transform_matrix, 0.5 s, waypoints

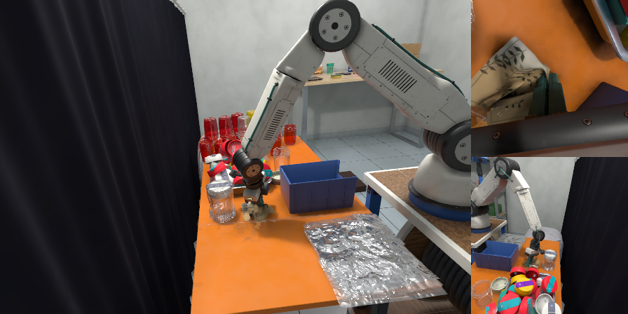R 719 -279 18, -19 -36 -91, -43 -80 41, 2. Camera 833 555 564, -4 -92 -39, -99 8 -8
matrix: 0.880 -0.433 -0.195 0.719 -0.475 -0.804 -0.359 -0.279 -0.001 0.408 -0.913 0.018; gripper: 0.002

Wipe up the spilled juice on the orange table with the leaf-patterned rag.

matrix: 0.880 -0.433 -0.194 0.719 -0.475 -0.804 -0.358 -0.281 -0.001 0.408 -0.913 0.018; gripper: 0.036
